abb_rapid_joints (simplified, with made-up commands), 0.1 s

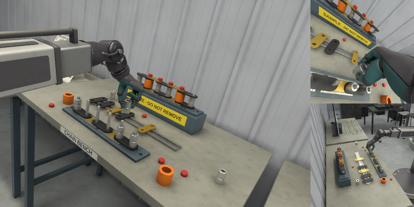R joints -8 98 78 -13 -62 21, 710 77 994, 1 0 -100, 98 -18 1, 20, tips 15 28 122, 24 63 123, 6 63 123, -8 29 64, -17 31 57. Torso joints 617. Base. Camera 170 -496 1311, 73 59 -35, 68 -71 21
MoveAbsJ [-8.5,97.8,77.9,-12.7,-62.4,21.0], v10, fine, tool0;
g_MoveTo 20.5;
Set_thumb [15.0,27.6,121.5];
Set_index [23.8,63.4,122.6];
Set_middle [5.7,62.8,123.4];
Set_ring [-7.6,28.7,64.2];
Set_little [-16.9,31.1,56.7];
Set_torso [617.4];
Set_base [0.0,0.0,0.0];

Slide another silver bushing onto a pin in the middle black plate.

MoveAbsJ [-12.1,99.0,55.8,-14.4,-64.8,24.3], v1000, fine, tool0;
g_MoveTo 5.8;
Set_thumb [16.1,47.3,114.5];
Set_index [22.4,54.8,120.5];
Set_middle [5.4,50.2,118.2];
Set_ring [-7.9,29.3,63.3];
Set_little [-16.3,30.7,58.0];
Set_base [-0.1,0.1,0.0];
